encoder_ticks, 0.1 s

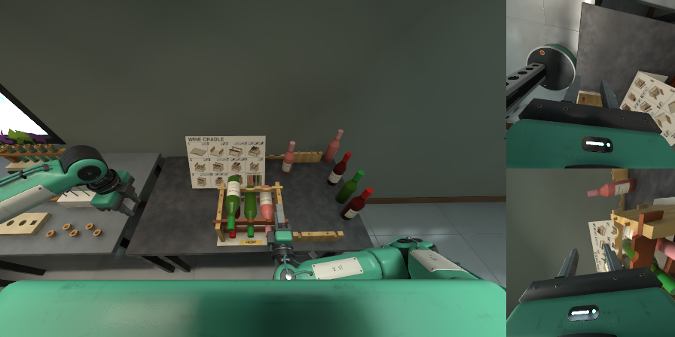R joints 31 34 -99 128 -62 -99 0, 405 -88 270, 100 0 -6, -6 -1 -100, 49. L joints 26 81 -34 130 79 -89 -45, 400 400 321, 0 0 -100, 100 2 0, 38. Torso joints 799. Base. Head 0 49. Camera 131 2 826, 65 0 -76, 0 -100 0
2396,2433,917,3500,1345,926,2053,49,2347,2965,1658,3522,2942,1031,1539,38,799,0,0,2048,2047,2609

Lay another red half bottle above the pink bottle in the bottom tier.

2425,2493,987,3569,1513,939,2036,49,2347,2966,1658,3522,2942,1031,1539,38,799,0,0,2048,2049,2610
